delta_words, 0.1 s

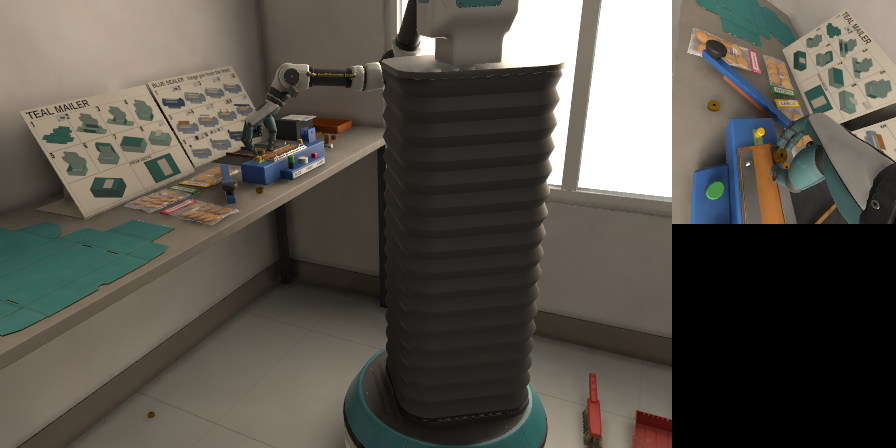R -237 411 1598, 1 100 1, -94 1 -35, 29, tips 15 25 124, 24 69 125, 6 69 125, -10 40 65, -22 39 59. Base. Camera 1277, -2 38 92, 100 5 0

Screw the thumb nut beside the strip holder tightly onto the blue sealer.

R left 1 up 1 tipnear 1 ccw 24 open 1t500500500i500500500m500500500r500500501l500500499 B500500500
